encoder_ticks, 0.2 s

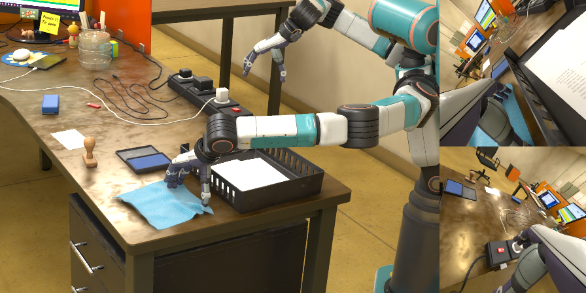R joints 127 14 -82 102 -105 97 -93, 547 79 171, 0 0 -100, 100 0 0, 93, tips 15 -10 122, 21 103 119, 4 105 123, -13 105 119, -28 101 98. L joints -49 109 56 56 133 -62 -67, 612 575 13, 5 8 -99, -78 62 1, 93, tips 14 12 122, 22 -108 117, 4 -104 123, -13 -102 120, -28 -98 100. Torso joints 144. Camera 167 2120 858, 22 -89 -41, -96 -26 5
3495,2203,1113,3212,857,3153,986,93,15,-10,122,21,103,119,4,105,123,-13,105,119,-28,101,98,1487,3287,2690,2689,3556,1337,1291,93,14,12,122,22,-108,117,4,-104,123,-13,-102,120,-28,-98,100,144

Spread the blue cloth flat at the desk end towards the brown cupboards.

3495,2203,1114,3211,857,3153,985,93,15,-10,122,21,103,119,4,105,123,-13,105,119,-28,101,98,1482,3291,2689,2685,3557,1337,1289,93,15,20,120,21,-104,119,4,-114,121,-13,-104,120,-28,-101,99,143
